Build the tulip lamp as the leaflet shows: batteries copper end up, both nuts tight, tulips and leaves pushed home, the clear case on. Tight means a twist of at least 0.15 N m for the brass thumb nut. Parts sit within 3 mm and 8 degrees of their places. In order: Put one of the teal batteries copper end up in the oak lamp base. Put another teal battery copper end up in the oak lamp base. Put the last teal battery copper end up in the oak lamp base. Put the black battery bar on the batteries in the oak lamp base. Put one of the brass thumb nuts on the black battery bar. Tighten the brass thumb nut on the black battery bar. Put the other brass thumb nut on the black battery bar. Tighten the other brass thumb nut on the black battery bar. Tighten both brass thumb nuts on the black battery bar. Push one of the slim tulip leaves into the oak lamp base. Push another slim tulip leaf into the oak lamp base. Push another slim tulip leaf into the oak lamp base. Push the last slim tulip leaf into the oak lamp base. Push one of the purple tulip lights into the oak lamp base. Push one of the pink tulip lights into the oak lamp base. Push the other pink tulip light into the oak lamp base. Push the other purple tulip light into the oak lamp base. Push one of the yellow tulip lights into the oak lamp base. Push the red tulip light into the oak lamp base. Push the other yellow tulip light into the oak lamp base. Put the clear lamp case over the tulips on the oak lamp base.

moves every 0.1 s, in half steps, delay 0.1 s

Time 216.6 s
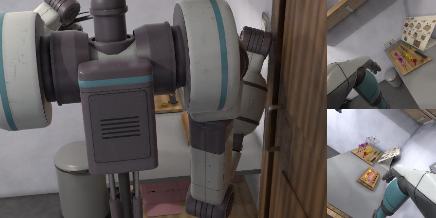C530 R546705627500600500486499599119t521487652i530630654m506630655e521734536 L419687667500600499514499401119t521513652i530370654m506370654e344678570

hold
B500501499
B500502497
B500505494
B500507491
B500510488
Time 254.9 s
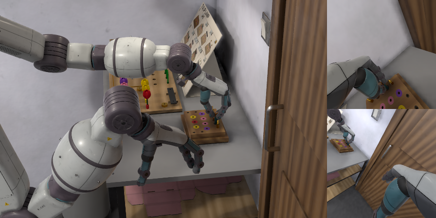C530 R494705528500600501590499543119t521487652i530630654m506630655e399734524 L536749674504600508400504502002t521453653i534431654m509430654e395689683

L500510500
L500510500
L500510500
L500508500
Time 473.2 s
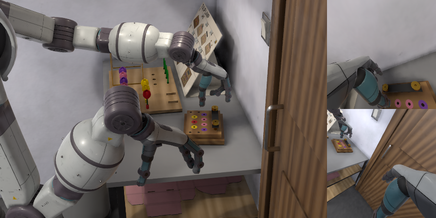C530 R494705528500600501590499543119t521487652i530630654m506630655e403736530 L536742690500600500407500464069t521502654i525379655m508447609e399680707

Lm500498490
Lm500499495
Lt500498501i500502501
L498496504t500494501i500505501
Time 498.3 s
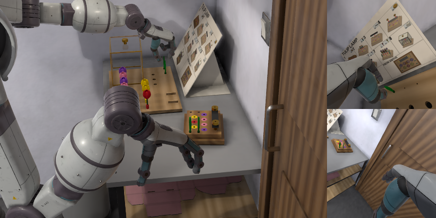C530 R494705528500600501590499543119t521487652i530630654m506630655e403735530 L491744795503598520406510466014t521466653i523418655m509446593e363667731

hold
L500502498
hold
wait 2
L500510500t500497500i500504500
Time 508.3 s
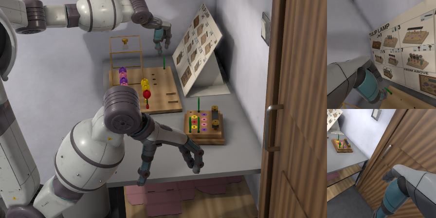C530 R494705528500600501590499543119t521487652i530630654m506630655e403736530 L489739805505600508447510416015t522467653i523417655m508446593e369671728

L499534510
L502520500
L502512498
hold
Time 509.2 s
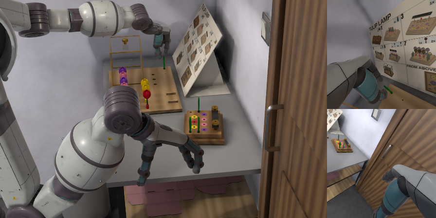C530 R494705528500600501590499543119t521487652i530630654m506630655e403736530 L489746807505599509449511415014t522466653i523417655m508446593e373673725

L504526502t500496500i501504500
L502522500t500496500i500504500
L500514498t500496500i500504500
L500506500t500496500i500504500
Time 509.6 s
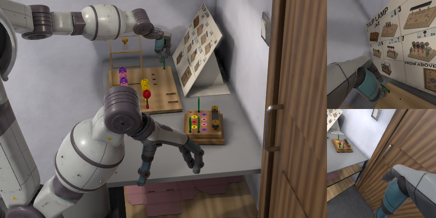C530 R494705528500600501590499543119t521487652i530630654m506630655e403736530 L490751807505599509449511415006t522460653i524423655m508446593e375675724

Lt499496500i500504500
Lt499496500i500504500
Lt500496500i501504500
Lt500496500i500505500
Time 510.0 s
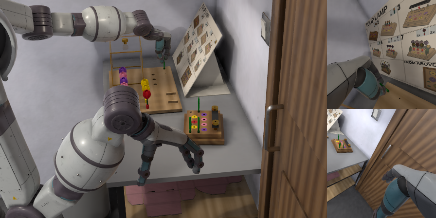C530 R494705528500600501590499543119t521487652i530630654m506630655e403736530 L490751807505599509449511415000t521456653i524427655m508446593e375675724

Lt500499500i500501500
Lt501496498i501505498m500500499
L500500500t501491497i501509497m500501496
L500490500t501489496i502511496
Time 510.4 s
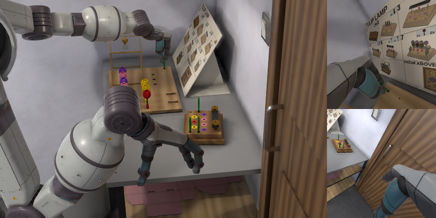C530 R494705528500600501590499543119t521487652i530630654m506630655e403736530 L490751807505599509449511415000t522455653i524429655m508446593e375675724

L500476500m500500496
L501460494500502500500t500492498i501507498m500500496
L504452482t500496499i501503499m500500496e480482516
L510452461t500497499i500502499m500500496e474486516
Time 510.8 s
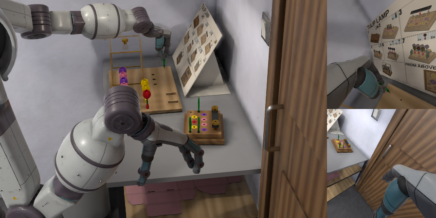C530 R494705528500600501590499543119t521487652i530630654m506630655e403735530 L490745806506599509448511415000t522452652i525431654m508446587e372673726

L514454439498502500500t500496499i501504499m500500496
L518464411498504502500t500495498i501506498m500500496
L521462399500504500500t500494498i501507498m500500496
L526468388500506500500t500493498i501508498
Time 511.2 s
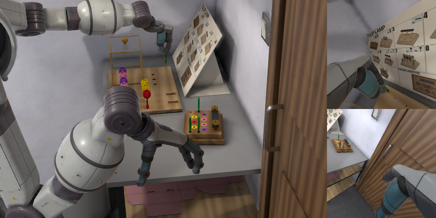C530 R494705528500600501590499543119t521487652i530630654m506630655e403735530 L493736792506599509447511416000t522453652i525431654m508446582e366673728

L525476384498506502500t500491497i501509497m500499498e492508497
L527478380498506502500t501491497m500498498e500508496
L527482380498506500500t501490497i501509497e507512493
L527490378498506500500e513516487
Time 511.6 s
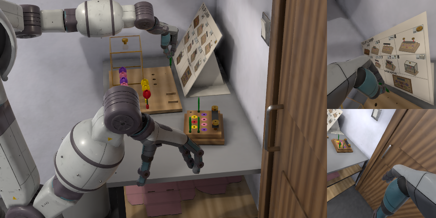C530 R494705528500600501590499543119t521487652i530630654m506630655e403736530 L498730768507599510443512418000t521452652i525431654m508444579e364676727

L527488380500506500500
L529488380500506502500
L527496380498506502500
L527498380498506500500e532520477
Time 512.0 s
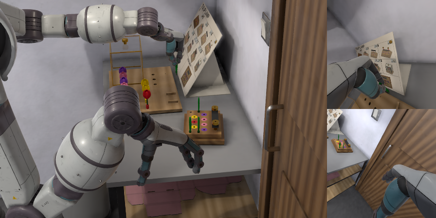C530 R493705528500600500590499543119t521487652i530630654m506630655e403735530 L504728743507599509440512421000t521452652i525431655m508444579e369680722

L527500380500506500500e534520475
L527502380500506500500t501493498i502508497e539522469
L525508382t501494498i501507497e541526466
L524514392500504502500t500497500i500503499
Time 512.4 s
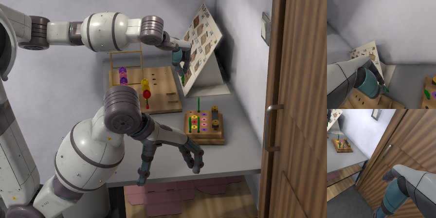C530 R494705528500600500590499543119t521487652i530630654m506630655e403735530 L510729718508599509437512423000t522452652i525431654m508444579e376685717

L521526403500504502500t500497499i500503499m500501501
L517532427500504500500m500501502
L513536449
L506536472
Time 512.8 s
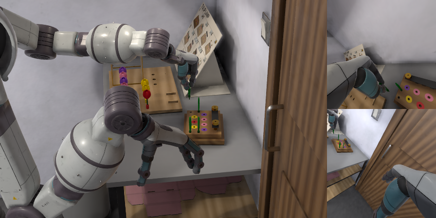C530 R494705527500600500590499543119t521487652i530630654m506630655e403736530 L514734700508599509435512425000t521453653i524431654m508445580e382691709

L503530488e501506492
L500520500
L500508502
hold
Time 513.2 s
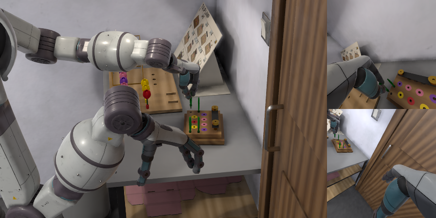C530 R494705528501600501590499543119t521487652i530630654m506630655e403735530 L515739697508599509435512425000t521453653i524431654m508445581e382692708

hold
L500500500
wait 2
L500502500498500500500
L500504500
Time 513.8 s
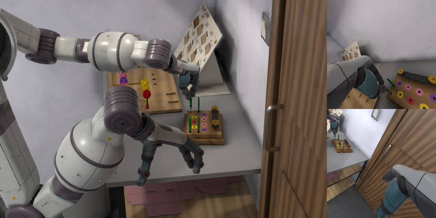C530 R494705528500600501590499543119t521487652i530630654m506630655e403735530 L515740697508599508435512425000t521453653i524431654m508445581e382692708

L500508500498500502500
L500508500498500502500
L500508500
L500508500498500500500
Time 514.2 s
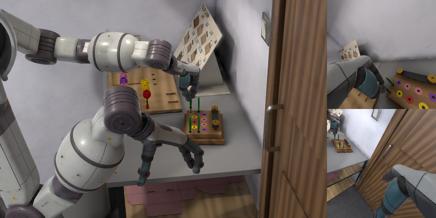C530 R494705528500600501590499543119t521487652i530630654m506630655e403735530 L514741697507599507435510425000t521453653i524431654m508445581e382692708

L500508498
L500508500
L500510500
L500512500
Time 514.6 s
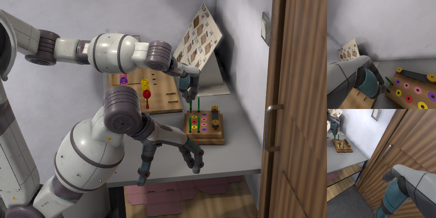C530 R494705528500600501590499543119t521487652i530630654m506630655e403735530 L514743697507600506435510425000t521453653i524431654m508445581e382693707

L500510500
L500510500
L500508500
L500506498
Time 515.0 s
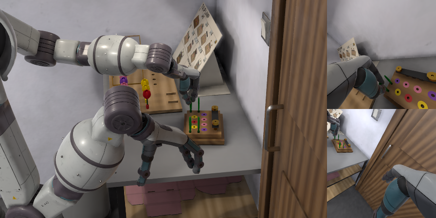C530 R494705528500600501590499543119t521487652i530630654m506630655e403735530 L514745697507600506435510425000t521453653i524431654m508445581e381694707

hold
L500504500
L500500500m500500501
hold
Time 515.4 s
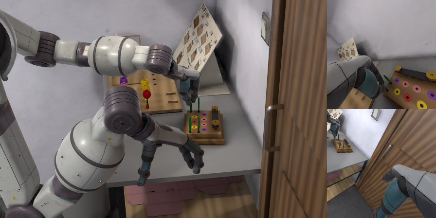C530 R494705528500600501590499543119t521487652i530630654m506630655e403735530 L515745697507600506435510425000t522453652i524430654m508445581e382694706

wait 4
L498500502t500498500i500502500
Lt500499500i500501500
Lt500501500i500499500
L500498500
L500488500t500501500i500499500
L500474500t500502500i500499500
